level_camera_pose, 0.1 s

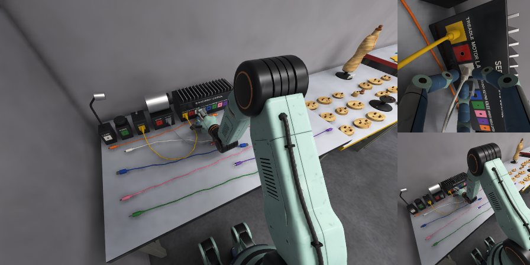R 7 546 606, -40 24 88, 59 -67 45, 21, tips 0 -17 146, 20 12 147, -13 7 146. Base. Camera 593, 0 75 67, 100 0 0
R502637401460524588559433545021t500500500i500500500m500500500 B500500500

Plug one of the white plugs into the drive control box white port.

R502634400460525588559433546022m500501500
